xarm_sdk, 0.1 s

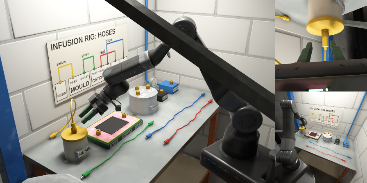R 541 508 183, 23 75 -62, -97 25 -5, 45. Base. Camera -465 939 782, 74 -54 -40, -60 -80 -1
arm.set_servo_cartesian([541.0, 508.3, 183.1, -175.5, 51.6, -101.0])
arm.set_gripper_position(345)
base.move(0.0, 0.0, 0.0)

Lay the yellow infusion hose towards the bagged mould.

arm.set_servo_cartesian([578.1, 488.9, 183.7, -165.6, 50.7, -91.6])
base.move(0.0, 0.1, 0.0)
